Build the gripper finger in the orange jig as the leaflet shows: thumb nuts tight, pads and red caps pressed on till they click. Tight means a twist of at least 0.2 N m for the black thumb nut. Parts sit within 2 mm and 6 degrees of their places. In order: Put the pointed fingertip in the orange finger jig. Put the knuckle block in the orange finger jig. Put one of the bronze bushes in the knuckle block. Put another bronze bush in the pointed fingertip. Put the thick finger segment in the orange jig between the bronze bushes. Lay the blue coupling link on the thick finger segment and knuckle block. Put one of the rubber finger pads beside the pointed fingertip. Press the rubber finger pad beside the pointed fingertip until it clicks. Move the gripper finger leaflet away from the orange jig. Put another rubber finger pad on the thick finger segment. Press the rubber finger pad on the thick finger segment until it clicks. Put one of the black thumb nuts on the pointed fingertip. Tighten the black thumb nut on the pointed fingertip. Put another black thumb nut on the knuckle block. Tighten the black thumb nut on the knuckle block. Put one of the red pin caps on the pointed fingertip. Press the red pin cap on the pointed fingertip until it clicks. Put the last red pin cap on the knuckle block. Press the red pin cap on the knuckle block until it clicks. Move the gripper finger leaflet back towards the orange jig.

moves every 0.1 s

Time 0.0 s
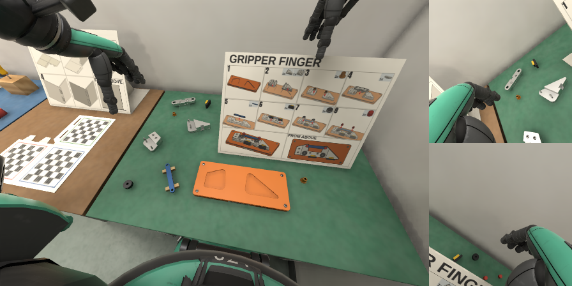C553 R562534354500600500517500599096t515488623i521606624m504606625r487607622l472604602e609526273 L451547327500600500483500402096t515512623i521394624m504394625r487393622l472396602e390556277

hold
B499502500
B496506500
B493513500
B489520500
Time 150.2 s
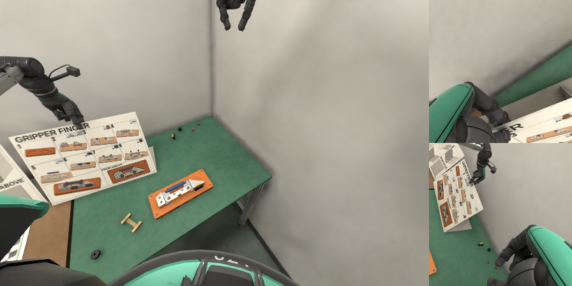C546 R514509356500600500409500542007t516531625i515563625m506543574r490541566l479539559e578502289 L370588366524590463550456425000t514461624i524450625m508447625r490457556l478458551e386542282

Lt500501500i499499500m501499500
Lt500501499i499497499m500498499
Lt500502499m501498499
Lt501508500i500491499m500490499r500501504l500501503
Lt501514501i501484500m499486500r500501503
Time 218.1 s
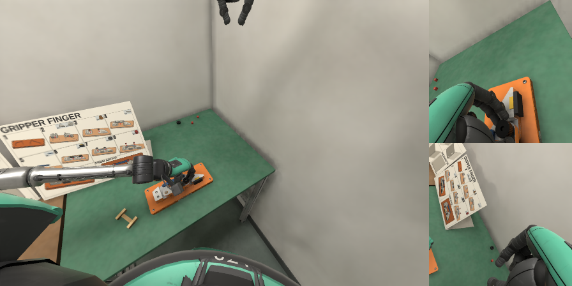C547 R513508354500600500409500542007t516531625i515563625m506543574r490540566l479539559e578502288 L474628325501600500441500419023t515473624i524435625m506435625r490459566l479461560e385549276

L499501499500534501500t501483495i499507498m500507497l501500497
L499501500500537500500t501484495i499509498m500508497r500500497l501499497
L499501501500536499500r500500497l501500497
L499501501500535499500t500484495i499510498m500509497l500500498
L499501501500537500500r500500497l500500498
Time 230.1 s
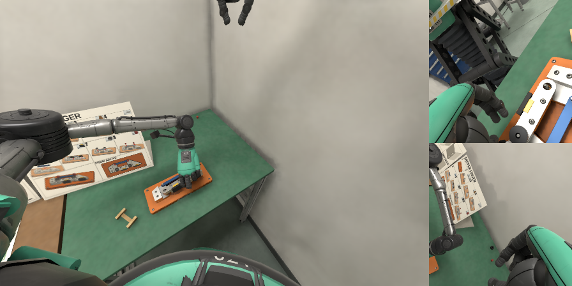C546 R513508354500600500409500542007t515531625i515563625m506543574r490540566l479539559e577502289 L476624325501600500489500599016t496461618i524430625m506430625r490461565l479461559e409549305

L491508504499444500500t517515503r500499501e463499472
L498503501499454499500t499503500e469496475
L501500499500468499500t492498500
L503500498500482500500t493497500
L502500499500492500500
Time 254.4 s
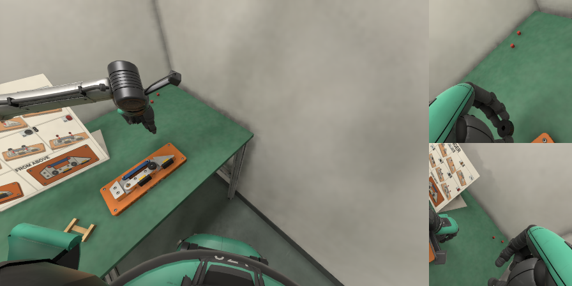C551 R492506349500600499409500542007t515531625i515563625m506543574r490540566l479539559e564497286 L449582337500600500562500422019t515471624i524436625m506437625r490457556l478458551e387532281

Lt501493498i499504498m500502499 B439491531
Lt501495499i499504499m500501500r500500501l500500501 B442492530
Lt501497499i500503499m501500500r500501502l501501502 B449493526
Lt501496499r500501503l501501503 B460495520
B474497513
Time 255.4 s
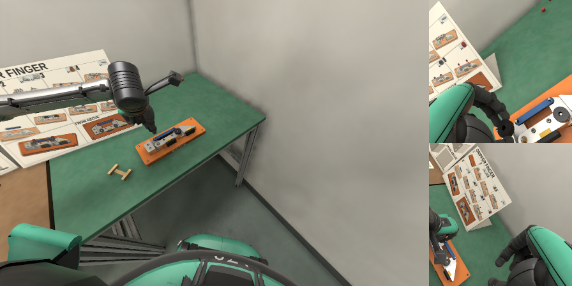C551 R492506349500600499409500542007t515531625i515563625m506543574r490540566l479539559e564497286 L449582337500600500562500422020t515471624i524436625m507437625r490458559l479459554e387533281

Lr500500498
Lt501494499i499504499
Lt501496499
Lt500497499i499503499m500501500r500500501l501500501
Li499502499r500500502l501500502
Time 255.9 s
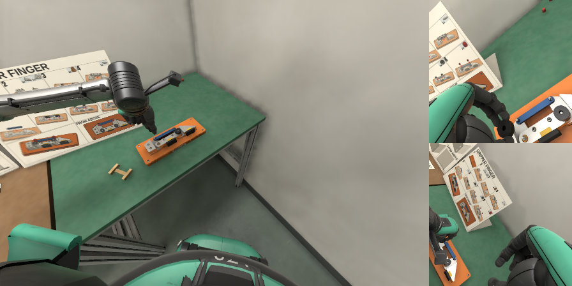C551 R492506349500600500409500542007t515531625i515563625m506543574r490540566l479539559e564497286 L449582337500600500562500422020t515472625i524436626m507437625r490458558l478459553e387533282

Lt500497499m499500500r500501503
L500504498500500501500t501495499i500503499l500501502
L500510498500500502500t501494498i500504499m500502499l500500501
L500514498499500503500t501491498i499505499m500503499r500499499l500500499
L500513498499500503500t501491498i499506499r500499497l501499498
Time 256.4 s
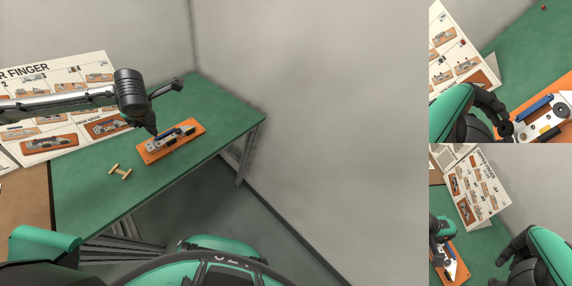C551 R492506349500600500409500542007t515531625i515563625m506543574r490540566l479539559e564497287 L449585336498600500562501422020t515471624i524436625m506437625r490459561l478460555e388534283

L500513498499500503500t501490498i499507498m500504499
L500513498500500503500t501491498r500499497l500499498
L500514499500500502500t501492498i499505498m500503499l500499498
L500515499t501493499i499504499m500502500
L500510500t501494499m500501500
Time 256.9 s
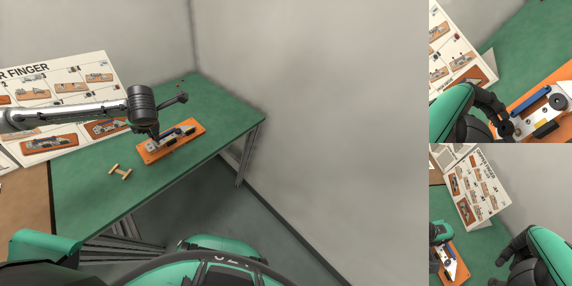C551 R492506349500600500409500542007t515531625i515563625m506543574r490540566l479539559e564497287 L449592336494600499562503422019t515471624i524436625m506437625r490457557l478458552e389536285

Lt501495499i499504499
Lt500496499i499503499m500501499r500500501l500501501
L500500499t500497499m500500499r500501502l500501502
Lr500501503l501501503
L500500500499500501500r500501503
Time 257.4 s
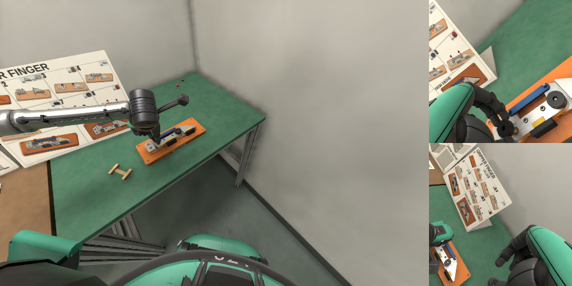C551 R492506349500600500409500542007t515531625i515563625m506543574r490540566l479539559e564497287 L449594336494600499562503422020t515472624i524436625m506437625r490458558l478459553e389536285

L500502501498500503500t501493498i500504499m500502499
L500503501497500504500t501490498i499506499m500504499r500500499l500500499
L500505500498500503500t501489497r500499497l500500498
L500504500i499507498
L500504500t501492498i499506498r500499498l500499498
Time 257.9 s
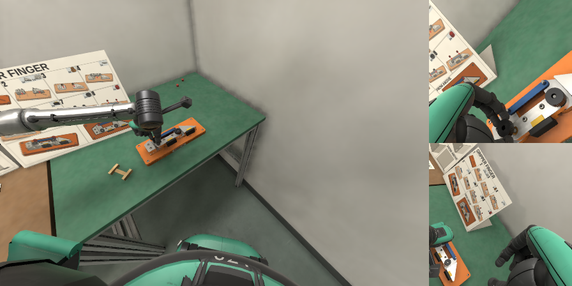C551 R492506349500600500409500542007t515531625i515563625m506543574r490540566l479539559e564497287 L449595336490599496562503422019t515470624i524436626m506437625r490458558l479460553e391537287

L500503500t501493498i499505498m500503499r499499498
L500504500t501494499
L500505500m500502500
L500506500t501492498m500502499
L500504500
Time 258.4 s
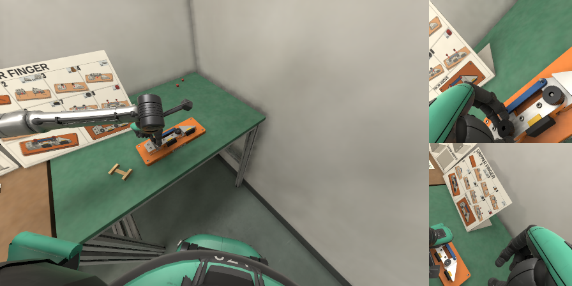C551 R492506349500600500409500542007t515531625i515563625m506543574r490540566l479539559e564497287 L449598336490599496562503422020t515471624i524436625m506437625r490457556l478459552e391538287

Lt501493498
Lt501492498
Lt501490498i499506499m500503499
Lt501489497
hold
L500501500500505500500l500500499
L500501500500513500500t501491498
L500501500500525500500t501492498
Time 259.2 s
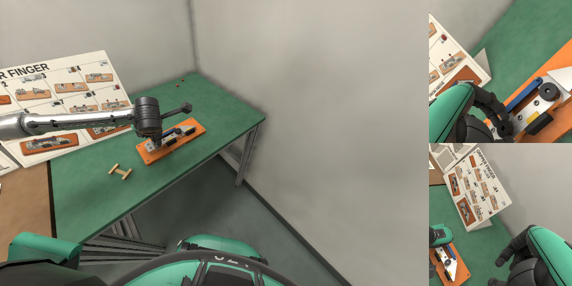C551 R492506349500600500409500542007t515531625i515563625m506543574r490540566l479539559e564497287 L449598336489599497553503415019t515471624i523436625m506437624r490457556l478459551e390538285

L500501499499535500500i500505499m500502500
L499501499499546500500
L499502499499554500500t501493499
L499501499500556499500i499504499l501500501
L500501498500553499500t500494499m500501500r500500501
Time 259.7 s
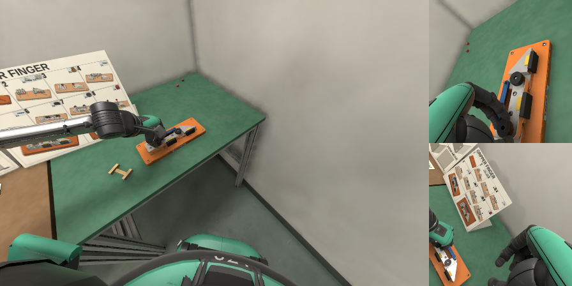C551 R492506349500600500409500542007t515531625i515563625m506543574r490540566l479539559e564497287 L449598337489599504482502402019t515471624i524436626m506437625r490457556l478459551e379534265

L500501499500549499500t500495499
L500501499500545499500t500497499i499503499m500500499r500501502l501501502
L499501500500542499500t501498499r500501502
L499501500500541499500m501500500r500501503l500501503
L499501501500541499500t501494499i500505499m500502500
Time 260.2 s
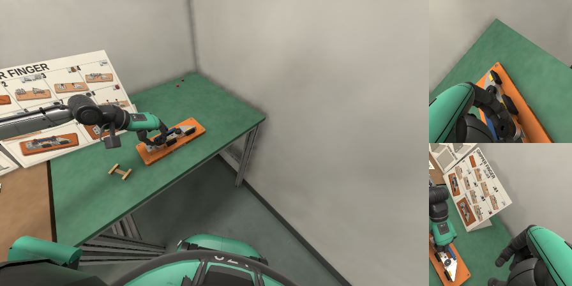C551 R492506349500600500409500542007t515531625i515563625m506543574r490540566l479539559e564497287 L449598336496599510414501448021t516472624i523435625m506436625r490458560l478460554e377533258

L499501501500541499500t500490498i500507498m500504499r501500500l500500501
L499500501500545499500t500486497i499509498m500506498r500500498l501499498
L500500501500552499500t500488497i499508498e511503535
L500500501499558499500t500490497i499507498m500505498r500499497
L500500501499561500500t500492498i499505498m500503499r500499498l500499498
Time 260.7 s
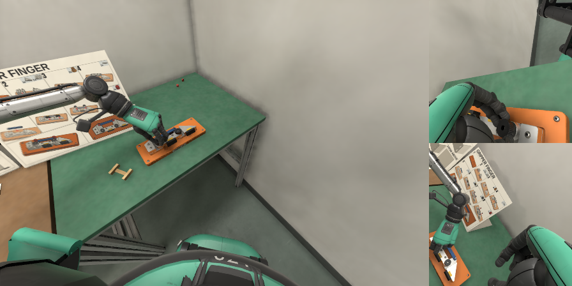C551 R492506349500600500409500542007t515531625i515563625m506543574r490540566l479539559e564497287 L449598337504599510402502521019t516470624i524436625m506437625r490458558l479459553e381534271

L501501501499561500500t500494499i499504499m500502499
L501500501499561500500t500495499e532504547
L501500500499558500500l500500501
L501500500499551500500r500500501
L501500500500540500500t499495499m500501500e523499524
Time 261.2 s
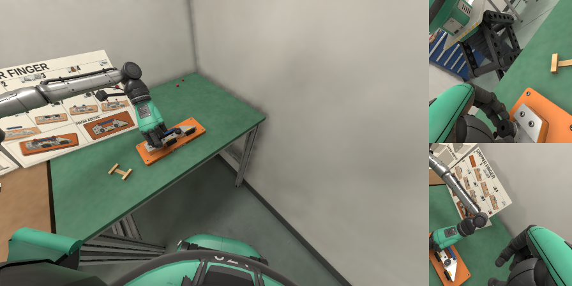C551 R492506349500600500409500542007t515531625i515563625m506543574r490540566l479539559e564497286 L449598337511599500471503596020t516471624i524436625m506437625r490457557l478458552e396536292

L501500500500526500500l501501501
L500500499500513501500r500501501
Li499504499
L500500500500502500500t499495499l500500501
L500500500500501500500t499496499i500503499r500500501
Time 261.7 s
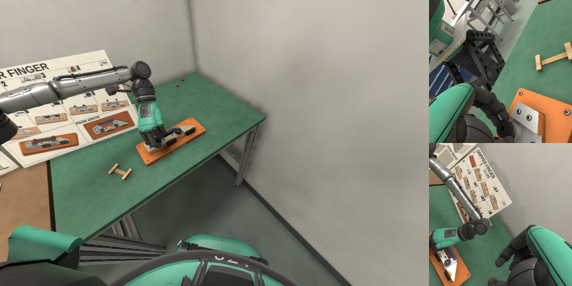C551 R492506349500600500409500542007t515531625i515563625m506543574r490540566l479539559e564497287 L449598337510599498488503599020t515472624i524436625m506437625r490458558l478459553e399536296

hold
L501500500500499501500t500497499i500502499
L501500500500497506500t500499500i499501500m500501500
L500499500501493511500t500501500i499499500m500499500r500500499
L500498500501481509500i500499500
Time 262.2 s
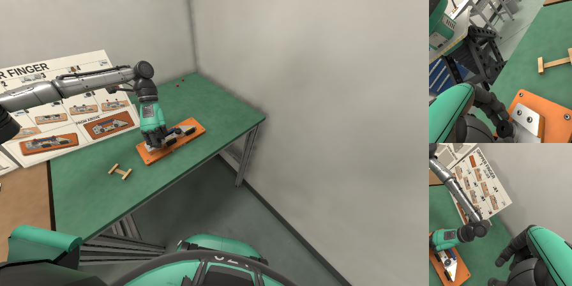C551 R492506349500600500409500542007t515531625i515563625m506543574r490540566l479539559e564497287 L449598337501600500481501598022t515473624i524435625m506436625r490458559l478459554e400535297

L500498500500467504500t500502500i500498500m500498500
L499499500500454501500t500502500i500497500m500497500e477498477
L499499500500446500500t500503500i500497500m500497500
L499499499501442499500i500497500m500497500r500500502l500501502
L499499499501441499500t500501500m500498500r500500504l501502503
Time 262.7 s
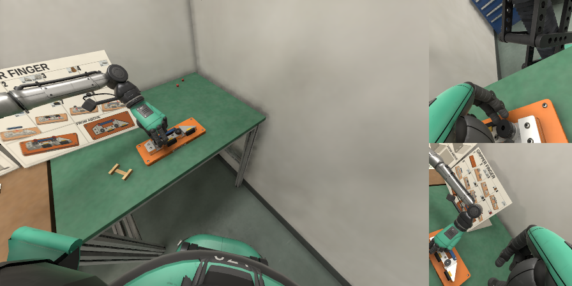C551 R492506349500600500409500542007t515531625i515563625m506543574r490540566l479539559e564497287 L449598337498600499419499559029t515476624i524431625m506432625r490458559l478459554e390535285

L500499499501440499500
L500499499501441499500r499500503l501501503
L500499498501444499500l500500502
L500499498501448499500r500500502l500500502
L501499498501451500500r500500502
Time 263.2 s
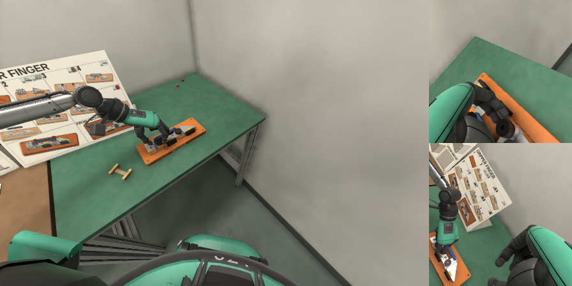C551 R492506349500600500409500542007t515531625i515563625m506543574r490540566l479539559e564497287 L448598336499600499410499457030t515476624i524430625m506431625r490458564l479461559e378533264

L501499499501454500500l500500501
L502499499501456500500r500501501
L501500499501456500500r500501501
L501499500501456500500
L501499500501455500500
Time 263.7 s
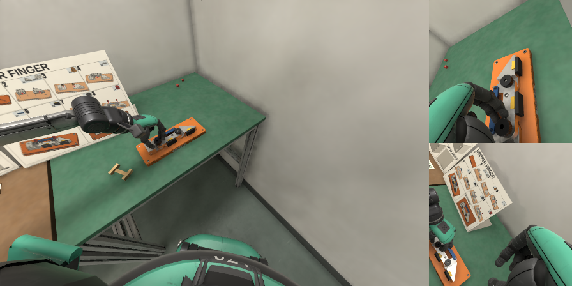C551 R492506349500600500409500542007t515531625i515563625m506543574r490540566l479539559e564497287 L449598336500600499458499409030t515476624i524430625m506431625r490459566l478461559e377533258

L501499501501450500500
L501500501501445500500e514504542
L501500501501448501500
L500499501501457502500t500496500i500504500m500504500
L500501500500472502500t500495500i500505500m500505500
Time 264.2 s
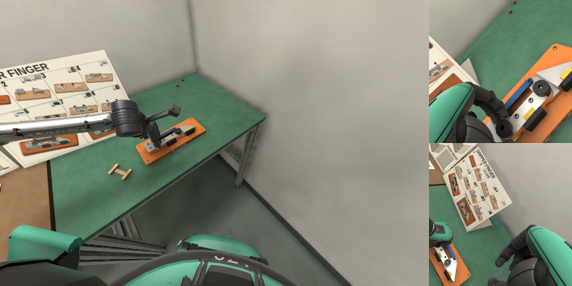C551 R492506349500600500409500542007t515531625i515563625m506543574r490540566l479539559e564497286 L449598336501600501545500411026t515474624i524432626m506433625r490459566l478461559e383534275

L500502500499485501500t500498500i500501500m500501500
L500502499499497501500t501494498i500503499m500503498r500500499
L500501499499508501500t501489497i499505499m500505498r500500497l501500497
L499500499500522500500t501488497i499506499m500506498
L499500499500536500500r500500497
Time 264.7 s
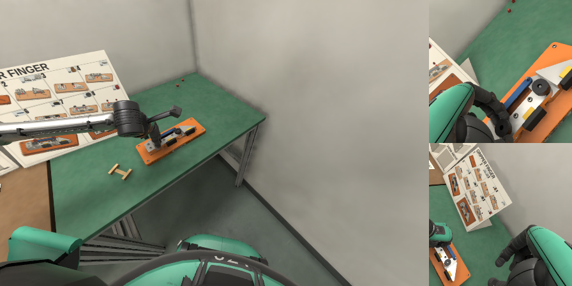C551 R492506349500600500409500542007t515531625i515563625m506543574r490540566l479539559e564497287 L449599336500600500534500406019t516470624i523435625m506435625r490460563l479461557e383535276

L499500499500548500500t500488497i499505498m500506498r500500497l501499497
L499501499499554500500t500488496i499506498
L499501499500552499500t500486496i499508498m500508498r500500497
L499501500500548499500r500499497l500500498
L499501500500545499500l500500498
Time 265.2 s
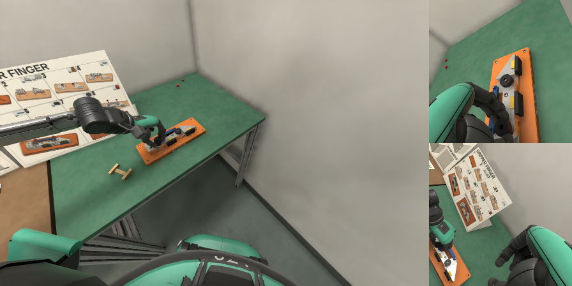C551 R492506349500600500409500542007t515531625i515563625m506543574r490540566l479539559e564497287 L449599336499600499451499413019t516469624i523435625m506435625r490459559l479460553e377533259

L499501500500543499500t499488497i499507498r500499497
L499501500500542499500t499489497i499506498m500506498l500499499
L499501500500544500500t499491497i500505498m500505498r500499498l500499499
L499501500500547500500t499492498i500504499m500504498
L500501501499551499500t499493498r499499499l500499499
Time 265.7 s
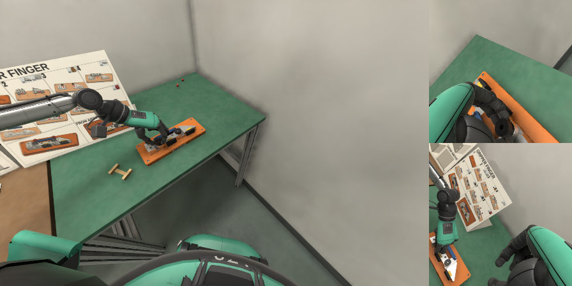C551 R492506349500600500409500542007t515531625i515563625m506543574r490540566l479539559e564497287 L448599336499600500404499471019t516469624i524435625m507435625r490458556l478459551e378533263

L500500501499555499500t499492498i499505499m499506498e516502541
L500500500499558500500t499490497i499506498
L500500500499560500500r500499500
L501500500499560500500
L501500500499560500500t500489497m500507498e533501544
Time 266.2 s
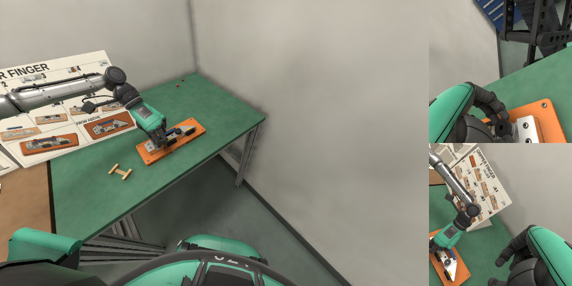C551 R492506349500600500409500542007t515531625i515563625m506543574r490540566l479539559e564497287 L448599337500600500424500565019t515469624i524436625m506435625r490457556l478458551e389535284

L501500500499558501500
L501499500499552501500t500488497
L501500500499542501500
L501500500499527500500
L501500500500515500500t500489497i499505499m501505498
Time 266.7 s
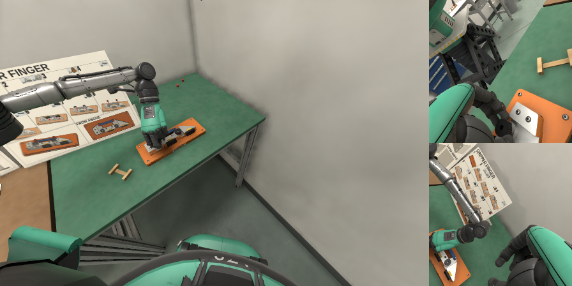C551 R492506349500600500409500542007t515531625i515563625m506543574r490540566l479539559e564497287 L449599337500600500485500599019t515470624i524436625m506436625r490457556l478458551e401536297

hold
L500500499500502501500t499491497i499504499
hold
L500500500t499491498m500504499
hold
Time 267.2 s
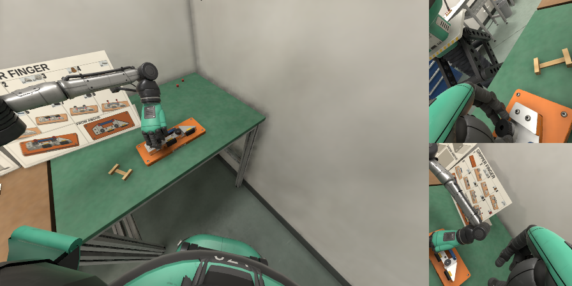C551 R492506349500600500409500542007t515531625i515563625m506543574r490540566l479539559e564497287 L449599337499600500488500599019t515470624i524436625m507435625r490457556l478458551e402536298

L500499500500497500500t500496499i500502499m500502499
L500498500500494500500t500501500i500499500m500500499e497496498
L500498500500483500500t500501500m500499500
L500497500500470500500t500502500i500498500m500499500
L499498499500457500500t500502500i500498500m500498500
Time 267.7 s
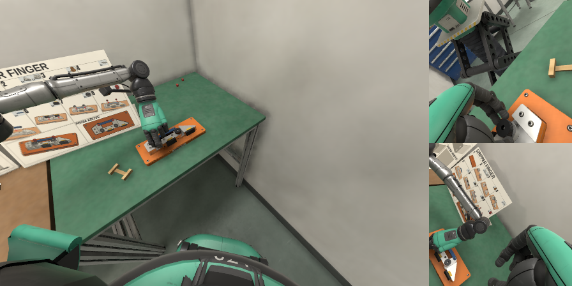C551 R492506349500600500409500542007t515531625i515563625m506543574r490540566l479539559e564497286 L449598337499600500459500591023t515472624i524434625m507434625r490457556l478458551e398535295

L499499498501448500500e471498469
L499499498501442500500t500502500m500498500r500501502l500501501
L499499499501440499500i500499500r500502503l500501504
L499500499500440499500t500502500m500499500r500502507l500501503
L500500499500441499500r500500504l501501505
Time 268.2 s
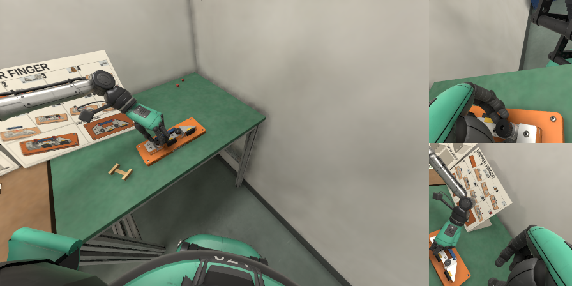C551 R492506349500600500409500542007t515531625i515563625m506543574r490540566l479539559e564497287 L448598337498600499403499525027t515474624i524432625m507431625r490459560l478460554e384535277

L500499499501444499500i500499500r500500503
L500499499501447499500r500500502l500500503
L501499499501451500500r500500502l500500502
L502499499501454500500r500500502
L502499499501457500500r500500502
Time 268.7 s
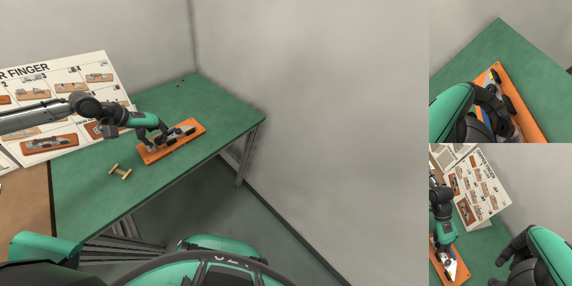C551 R492506349500600500409500542007t515531625i515563625m506543574r490540566l479539559e564497287 L449598336500600499425499434029t515475624i524431625m507431625r490459564l478460558e377533260

L501499499501458500500l501500501
L501500499501457500500r500501501
L501500500501456500500r500501501
L501500501501451501500l500501501
L501500501500446501500e512505539
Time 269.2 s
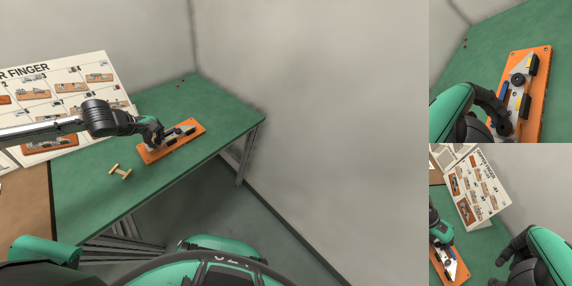C551 R492506349500600500409500542007t515531625i515563625m506543574r490540566l479539559e564497287 L449598336501600499494499400029t515475624i524431625m507431625r490460566l479461560e378534261

L501499501501447501500
L501499501501453501500t500499500m500501500
L501501500500467501500t500496500i500503500m500505500
L500502500500481501500
L499502499499494501500t500496500i500503500
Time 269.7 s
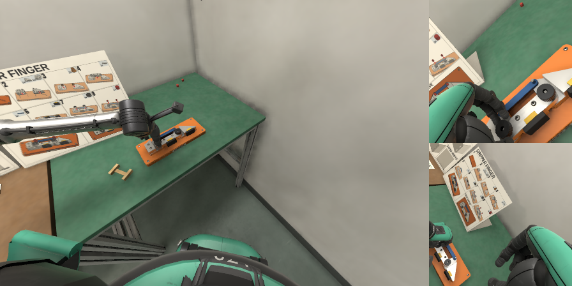C551 R492506349500600500409500542007t515531625i515563625m506543574r490540566l479539559e564497287 L449599336501600501551500414023t515472624i524434625m507434625r490460566l479461560e385536278

L499501499499504501500t500499500i500499500m500501500
L500501499499518501500t501494499i499501500m499503499r500500498l500499498
L500501499500532501500t501492498i499502499m499504498r500500497l501500497
L499501499500545500500i499503499m500504498r500500497l501499497
L499500500500553499500t500491497i500504499m500505498r500500497l501499497
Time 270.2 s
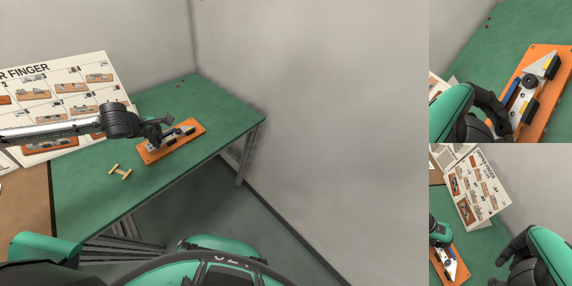C551 R492506349500600500409500542007t515531625i515563625m506543574r490540566l479539559e564497287 L449599336500600499505500400020t516470624i523434624m506435624r490460563l479460557e380535269

L499500500499553499500t499489497i500505499m500506498r500500497
L500500500500549499500t499488496i499506499m500507498r500500497l500500498
L500500500500545499500t499486495i499507498m500508497r500500497l500500498
L499500500500543499500t499484495i499507498m500509497l500500498
L499500501500543499500r500499497l500499498
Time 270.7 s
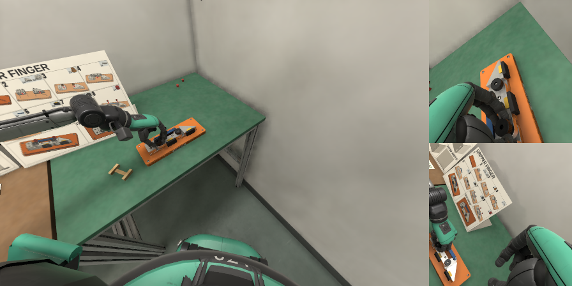C551 R492506349500600500409500542007t515531625i515563625m506543574r490540566l479539559e564497287 L449599336499600499431499428018t516469623i524435624m506436624r490460559l479460553e377533258

L499500501500544499500t499483495i499508498m500510497l500499498
L500500501500546499500l500499498
L500500501500548500500t499485495i499507498m500509497r500499499
L500500501500553500500t499486495i499506498m500508497l500499499e514502538
L500500501500557500500t498488496i499505499m500507497r500499499
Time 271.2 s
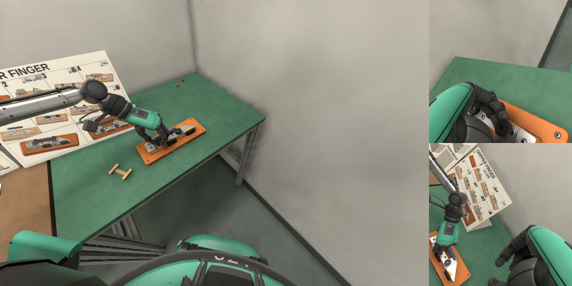C551 R492506349500600500409500542007t515531625i515563625m506543574r490540566l479539559e564497287 L449599337500600500400500503018t516469624i524436624m506436625r490458557l478458551e381534269

L500500501499560500500t498489497i499504499m500506498r499499499
L501500500499560500500r499499499
L501500500499560501500e533501546
L501500500499559501500
L501499500499554502500r500499500
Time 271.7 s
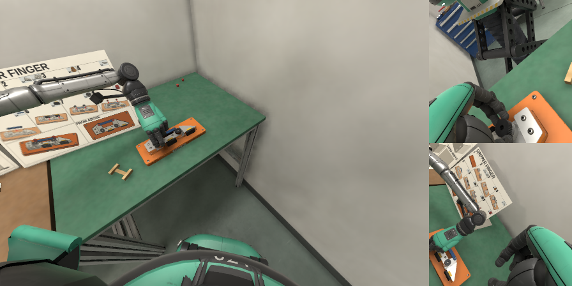C551 R492506349500600500409500542007t515531625i515563625m506543574r490540566l479539559e564497287 L449599337501600500442500582019t515470624i523435625m506436625r490457556l478458551e394535291

L501500499500546501500t498489497
L500500499500532501500
L500499499500518502500e510497509
L500500500500508502500
Lt499492498i500502500m500505499
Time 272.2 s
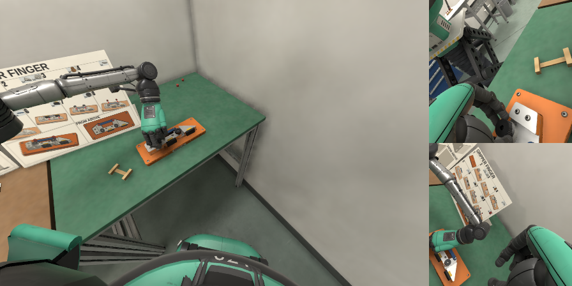C551 R492506349500600500409500542007t515531625i515563625m506543574r490540566l479539559e564497287 L449599337500600500488500599019t514470624i523436625m506436625r490457556l478458551e401535298

Lt498494498i500501500m500504499
Lt499493498i500502500
Lt498494499i500501500m500504499
L500499499500499500500t499497499m500502499
L500498499500495500500t500499500i500500499m500501500
L500498499500487500500t500501500i500499500m500499500
L500498500500474500500t500501500i500498500m500498500
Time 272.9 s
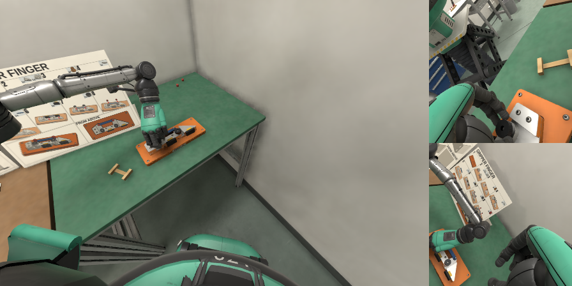C551 R492506349500600500409500542007t515531625i515563625m506543574r490540566l479539559e564497286 L449598337499600500480500598022t514472624i524435625m506435626r490457556l478458551e400535297

L500498500500461500500t500502500i500497501m500498500
L499499499500449500500i500497500m500497500e473498472
L499500499500443500500t500502500m500497500r500501501l500501501
L499499499501441500500t501502500r500500503l500500503
L499500499501441499500r500502506l500501504
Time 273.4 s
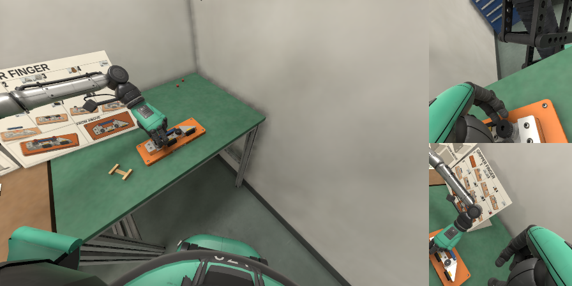C551 R492506349500600500409500542007t515531625i515563625m506543574r490540566l479539559e564497287 L449599337498600499419499559027t514474624i524431625m506431626r490457557l478458551e388535283

L499499499501440499500r500501503l501502506
L500500499501442499500r500503504
L501499499501446499500r500501505l500501502
L501499499501450500500l500500502
L500499499501453500500r500500502
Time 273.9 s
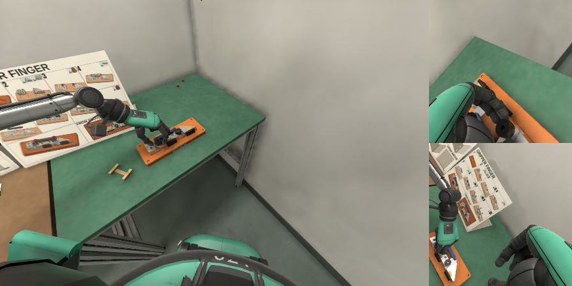C551 R492506349500600500409500542007t515531625i515563625m506543574r490540566l479539559e564497287 L449599336499600499410499457029t515475624i524431625m506431626r490460565l478460558e378533263

L500499499501456500500r500500501
L501499499501457500500
L501499499501457500500l501501501
L501499500501456500500
L501500500501453500500
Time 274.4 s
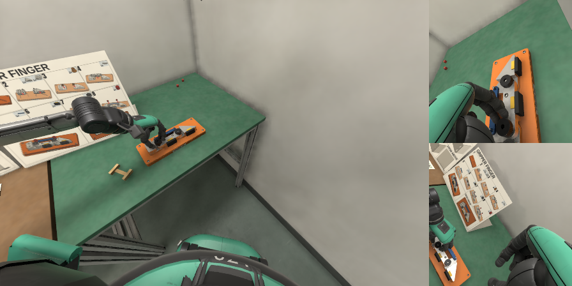C551 R492506349500600500409500542007t515531625i515563625m506543574r490540566l479539559e564497287 L449598336500600499464499407029t515475624i524431625m506431626r490460566l479461560e377533259

L502500501501447500500
L501499502501446501500e516506545
L501500501500451501500
L500500501500463501500t500496500i500504500m500505499
L500501500500477501500
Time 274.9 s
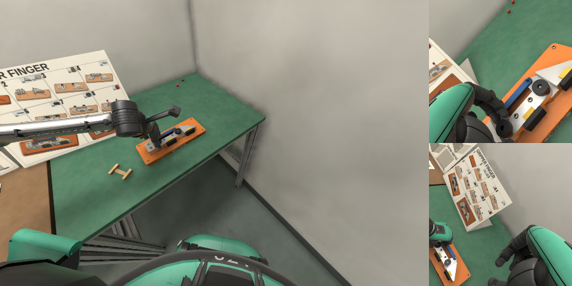C551 R492506349500600500409500542007t515531625i515563625m506543574r490540566l479539559e564497286 L449598336501600500544500410027t515474624i524432625m506432625r490460566l479461560e384535276

L500501500t500496500m500504500
L500501499499501501500t500497499m500501500
L500501499499513501500t501489497i499504499m500505498r500500498l500499498
L499501499499527501500t502482494i499507498m500509496r500500497l501500497
L499501499500541500500i499508498l501500497
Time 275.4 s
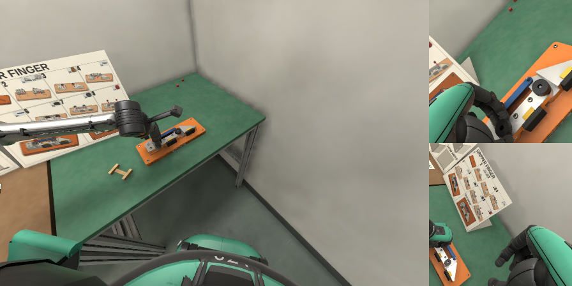C551 R492506349500600500409500542007t515531625i515563625m506543574r490540566l479539559e564497287 L449599336500600500535500406019t516470624i524436625m506436624r490460565l479461558e383535275

L499500499500552499500t501483495i499508498m500509497r500500497l501500497
L499500499500555499500t500483495r500500497
L499501499500551499500r500500497l500500498
L500501500500546499500t499486496r500500497l500500498
L500501500500543499500t499488496i499507498m500508497l500499498
